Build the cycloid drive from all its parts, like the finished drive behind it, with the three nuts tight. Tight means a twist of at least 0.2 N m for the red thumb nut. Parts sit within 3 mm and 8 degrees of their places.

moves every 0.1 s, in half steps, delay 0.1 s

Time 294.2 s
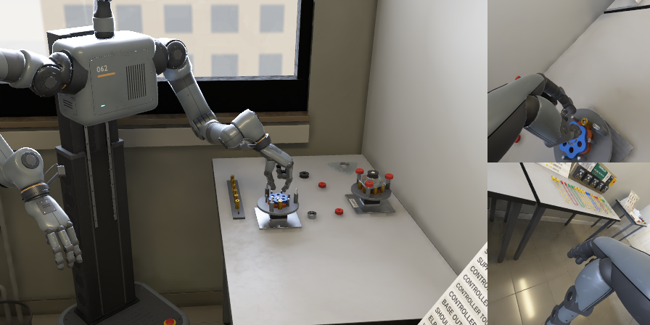C524 R396680531500600500571500429096t517487622i529606623m506607625r482607621e319572578 L534684634501600497401502517010t517472624i525436625m506456571r487459563e471665716

L439514545501534502500i500498500r500500502e465494582
L442522542501534502500
L445528540501534502500m500500501r500500501
L448534537501534502500
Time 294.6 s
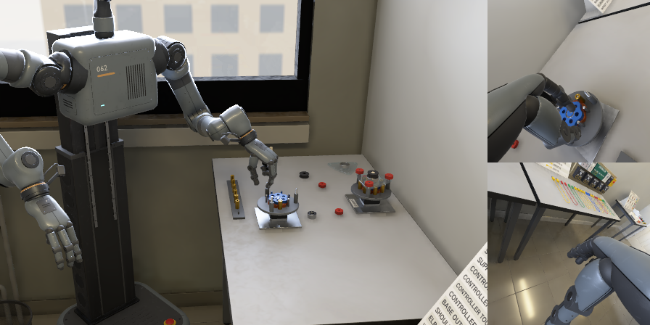C524 R396679531500600500571500429096t517487622i529606623m506607625r482607621e319572578 L521687643501600498409502540013t517474624i525433625m506456574r487459566e465664732

L448538537501536502500
L447542539502534499500
L447544539500530500500
L450544536501526502500
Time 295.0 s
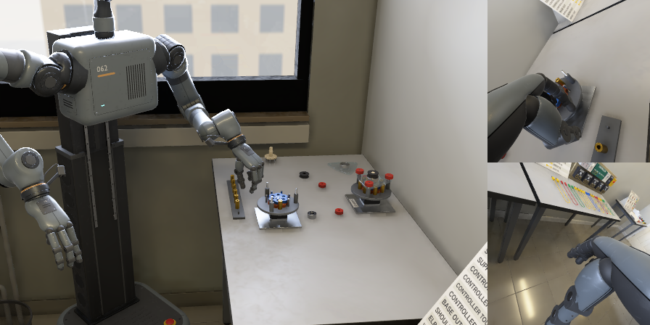C524 R396680531500600500571500429096t517487622i529606623m506607625r482607621e319572578 L509695651501600499422501562013t517474624i525433625m506457575r487460566e457658748

L464538525501516502500
L481530515
L492516506500502500500
hold
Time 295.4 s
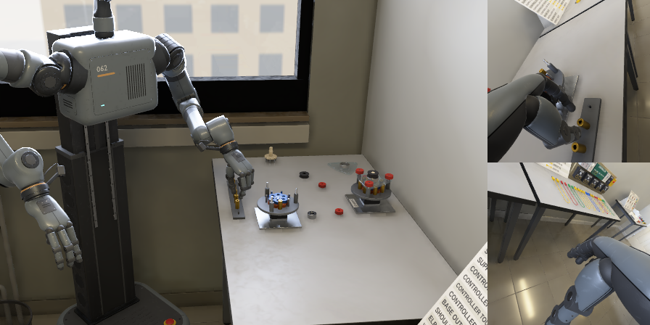C524 R396679531500600500571500429096t517487622i529606623m506607625r482607621e319572578 L502703655500600500428500570013t517474624i525433625m506457575r487460566e451653756

hold
hold
L503512498t500497499i500501500
L505524494498498501500t501495499i500503499m500500498r500500498
L504528495t500499500i500500501m500499500r500500501
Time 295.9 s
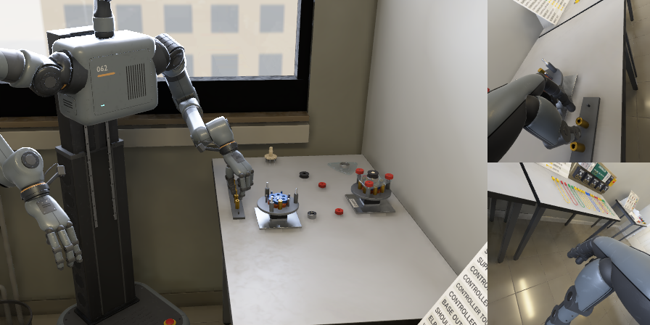C524 R396679531500600500571500429096t517487622i529606623m506607625r482607621e319572578 L502704655500600500429500570012t517474624i525433625m506457575r487460566e451653756

L502526499t500497500i500502500m500500499r500500499
L498516501m500500498r500500498
Lt500502500i500501500m500500501r500500501
L500500500i500499500
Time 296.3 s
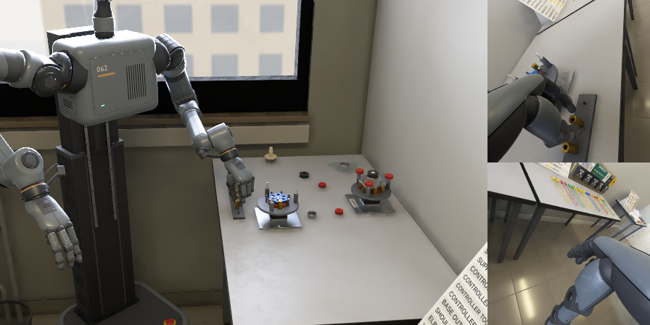C524 R396680531500600500571500429096t517487622i529606623m506607625r482607621e319572578 L503709654500600499428500570008t517470623i525435625m506456573r487459565e450655754

Lt500499500i500501500r500500502
Lt500496500i500504500
hold
Lt500496500i500504500
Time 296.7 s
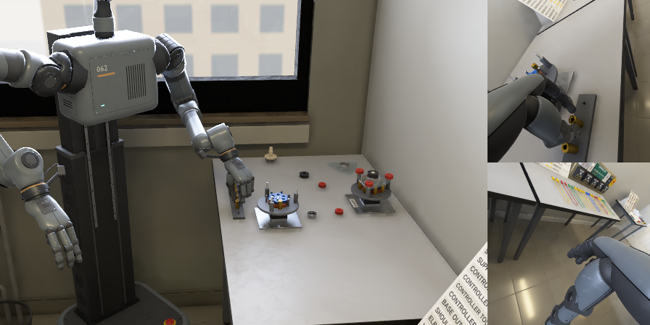C524 R396680531500600500571500429096t517487622i529606623m506607625r482607621e319572578 L503709654500600499428500569007t517470623i525436625m506456575r487460567e450655754

Lt500496500i500505500
hold
Lt500499500i500501500
Lt501497499i500503499m500500498r500500498
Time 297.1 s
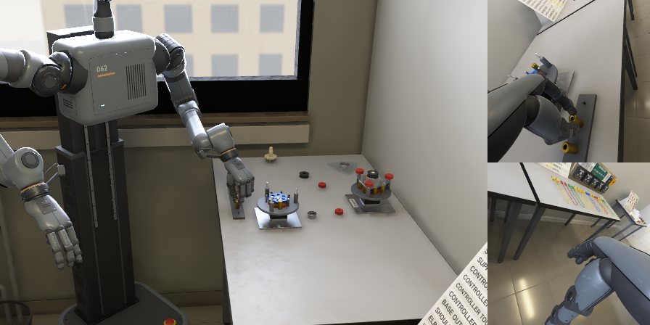C524 R396679531500600500571500429096t517487622i529606623m506607625r482607621e319572578 L503709654500600499428501569002t517467624i525441625m506456575r487460567e450655754

Lm500500497r500500497
Lt501495499i500505499m500500497r500500497
Lt500495499m500500497r500500497
Lm500500497
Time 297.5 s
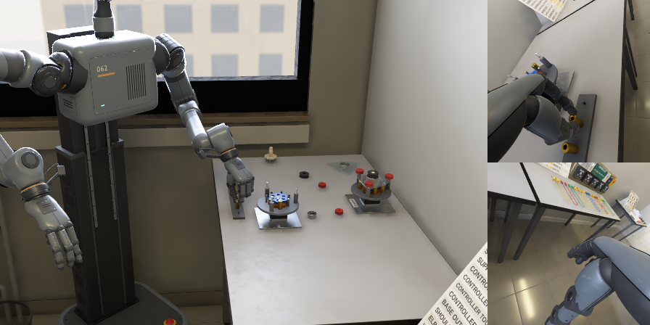C524 R396679531500600500571500429096t517487622i529606623m506607625r482607621e319572578 L503709654500600499428500569002t517467623i525441625m506456572r487460564e450655754

Li500505498r500499498
L500498500
L500482500500504500500
L504464499500510500500e530484512
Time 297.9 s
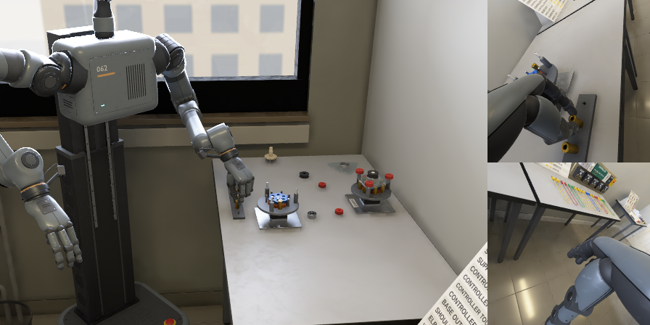C524 R396680531500600500571500429096t517487622i529606623m506607625r482607621e319572578 L503709654500600499428500569001t516466624i525441625m506456569r487459562e450655754

L517446492500520500500e555474513
L528438484501528502500e575468508
L537438476501534502500e587462501
L543446474500536500500e589458494
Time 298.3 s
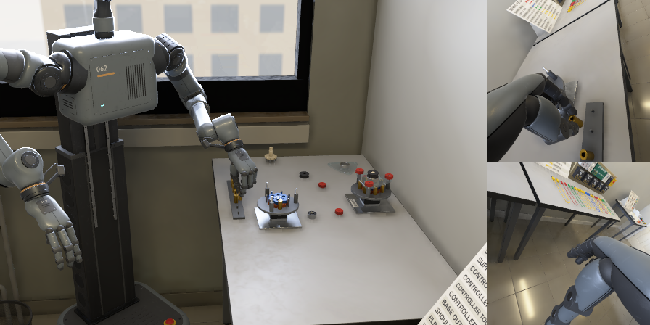C524 R396679531500600500571500429096t517487622i529606623m506607625r482607621e319572578 L506698653500600499438500579001t516466624i525441625m506456569r487459561e460650757

L549452472500538500500
L552458470500536500500
L559466465498534501500
L560480464498530501500
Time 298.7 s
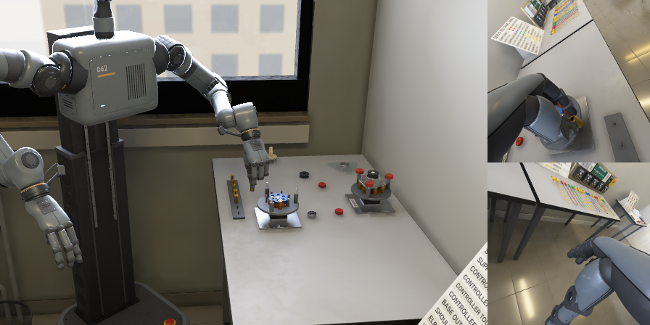C524 R396679531500600500571500429096t517487622i529606623m506607625r482607621e319572578 L516688647500600500462500592001t516466624i525441625m506456569r487459561e479641755

L545498473498520501500t502496499
L525514486
L509512495500502500500
hold
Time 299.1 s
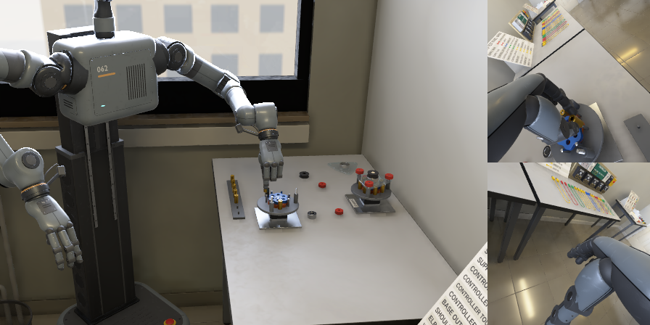C524 R396680531500600500571500429096t517487622i529606623m506607625r482607621e319572578 L526687641499600500476500597001t517467624i525441625m506456569r487459561e489637749

hold
hold
hold
L500502503496500501500
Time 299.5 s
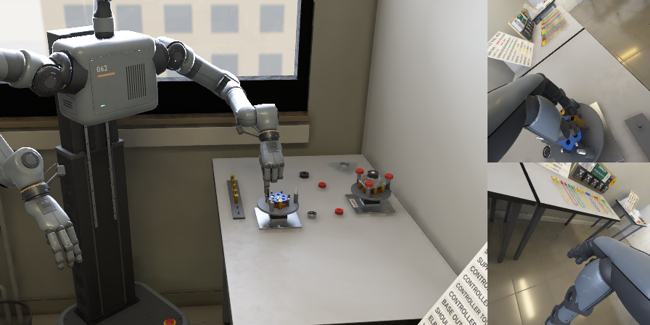C524 R396679531500600500571500429096t517487622i529606623m506607625r482607621e319572578 L526688641499600500477500597002t517467624i525442625m506456569r487459561e489637748

L501502504493500500500
L501506504494500499500
L500508500
L500510500
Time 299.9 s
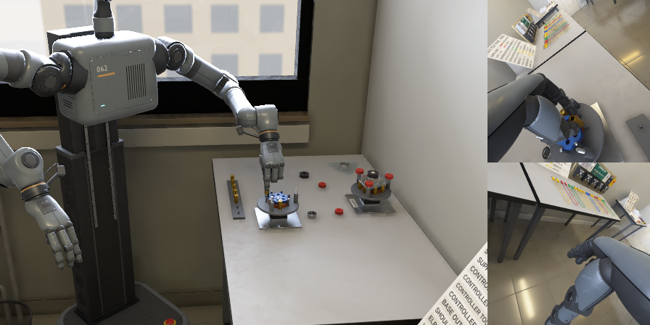C524 R396679531500600500571500429096t517487622i529606623m506607625r482607621e319572578 L526688642500600496477504597002t517467624i525442625m506456569r487459561e487637750

L500510500
L500510500
L498510501
L500510500
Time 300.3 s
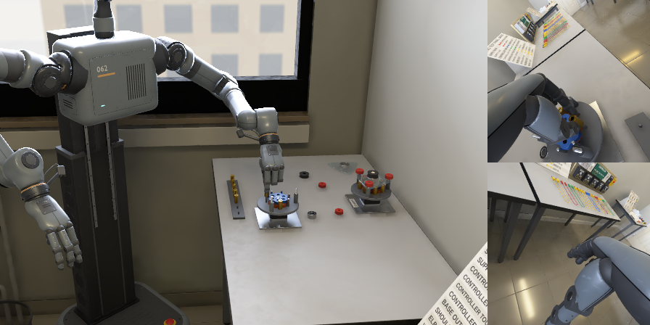C524 R396680531500600500571500429096t517487622i529606623m506607625r482607621e319572578 L526691642499600496477503597002t517467624i525442625m506456569r487459561e487638749

L500510500
L500510500
L500510500
L500510500
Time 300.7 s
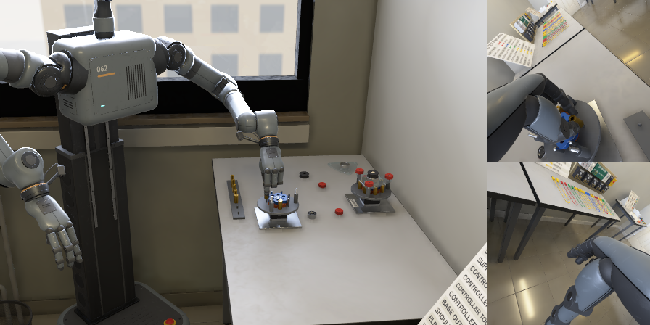C524 R396680531500600500571500429096t517487622i529606623m506607625r482607621e319572578 L526693642499600496477504597002t517467624i525442625m506456569r487459561e486639749

L500510500
L500510500
L500510500
L500508500
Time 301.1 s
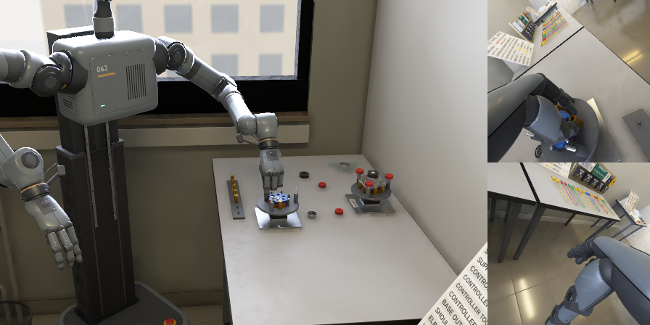C524 R396679531500600500571500429096t517487622i529606623m506607625r482607621e319572578 L526695642500600496477503597002t517467624i525442625m506456569r487459561e486640749

L500508500
hold
hold
Lt501496499i500503499
Lt500499500i500501500
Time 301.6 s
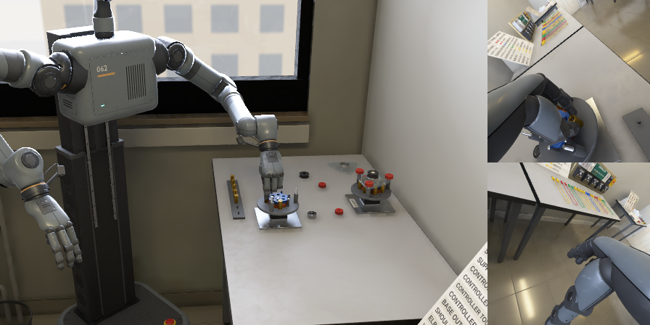C524 R396679531500600500571500429096t517487622i529606623m506607625r482607621e319572578 L526696641500600496477504597002t517467624i525441625m506456569r487459561e486641748

L502500499t500501500i500499500
L500496500
L500480500500502500500t500501500i500499500
L498462501500508500500t500501500i500499500
L489440511500518500500t500505500i500495500
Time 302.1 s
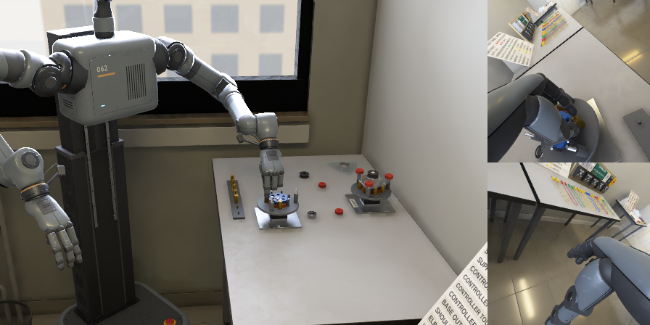C524 R396680531500600500571500429096t517487622i529606623m506607625r482607621e319572578 L526694641499600496478504597004t516468624i525440625m506456569r487459561e486640749

L474434525502526499500t500506500i500493500m500500503r500501503
L453464547502532499500m500500504r500501504
L436504562502536499500m500500504r500501504
L433538564503538500500
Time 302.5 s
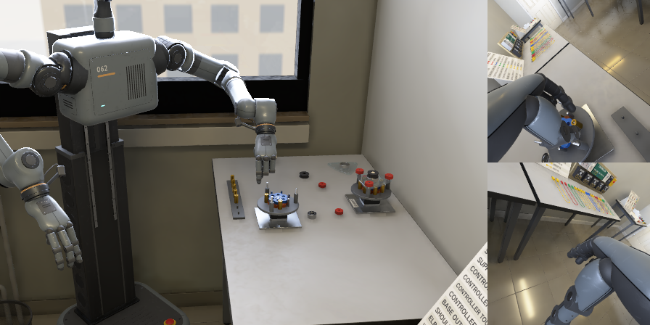C524 R396680531500600500571500429096t517487622i529606623m506607625r482607621e319572578 L519684648500600497498503600013t516474624i525433625m506456573r487460565e488629755

L440558559503538500500m500500502e473482534
L446566554503532500500r500500501
L451564548503526500500
L466550534503516500500
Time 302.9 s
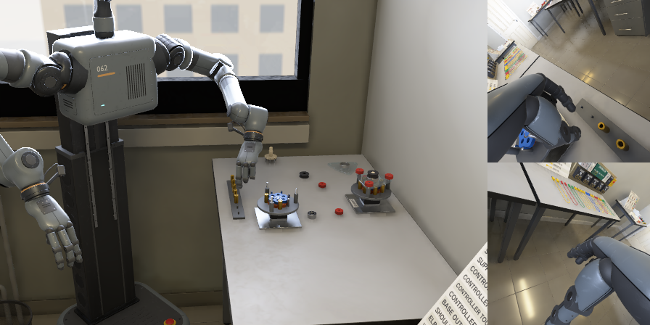C524 R396679531500600500571500429096t517487622i529606623m506607625r482607621e319572578 L506696661500600499523501597013t516474624i525433625m506456575r487460566e482624763

L480534520
L492518509501502502500
hold
hold
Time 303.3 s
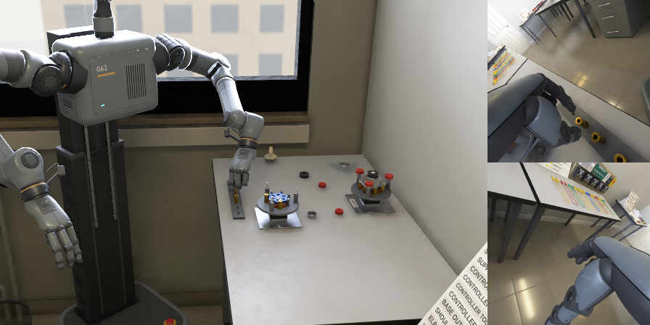C524 R396679531500600500571500429096t517487622i529606623m506607625r482607621e319572578 L502703664500600500528500596013t516474624i525433625m506456575r487460567e480625764

hold
L498512497t500499500i500501500
L497524492
L498528494
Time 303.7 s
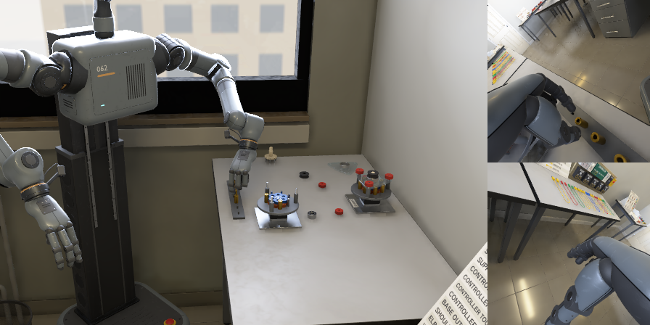C524 R396679531500600500571500429096t517487622i529606623m506607625r482607621e319572578 L502705664500600500528500596013t516474624i525434625m506456575r487460567e480625764

L499526498
L500516500
hold
hold
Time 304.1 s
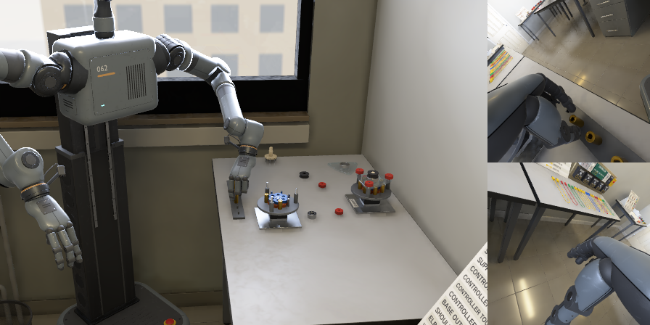C524 R396679531500600500571500429096t517487622i529606623m506607625r482607621e319572578 L502709663500600500528500596012t517473624i525434625m506456575r487460567e480629762

L498500501t500497500i499503500
Lt500495500i499505500
Lt500495500i499506500
Lt500495500i499506500
Lt500495500i499506500
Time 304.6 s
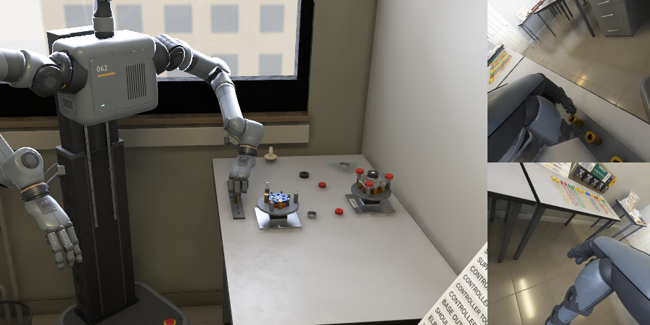C524 R396679531500600500571500429096t517487622i529606623m506607625r482607621e319572578 L502709663500600500528500596005t517469624i525439625m506456575r487460567e479629762

Lt500497500i499506500
Lt501497499i500504498m500500499r500500499
Lt501496498i500504497m500500497r500500497
Lt501495498i500503498
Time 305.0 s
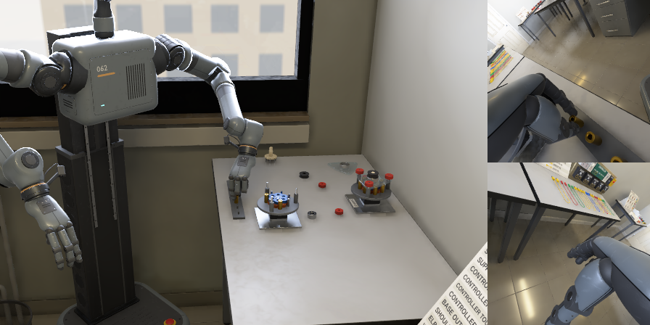C524 R396679531500600500571500429096t517487622i529606623m506607625r482607621e319572578 L502709663500600500528500596002t516468624i524442626m506456575r487460567e479629762

Lm500500497r500500497
Lt501496499m500500497r500499498
hold
hold
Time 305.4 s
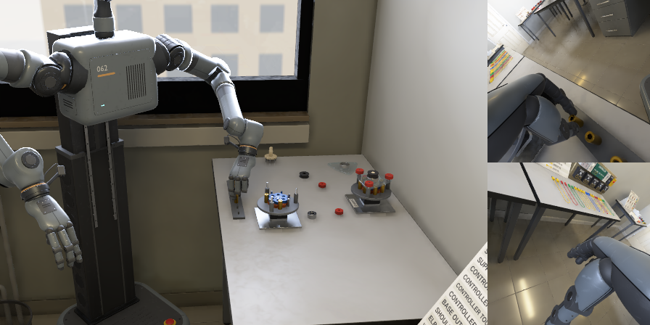C524 R396679531500600500571500429096t517487622i529606623m506607625r482607621e319572578 L502709663500600500528500596002t516467623i525442625m506456571r487460563e479629762

L502482499
L503464498
L511442491
L523428484
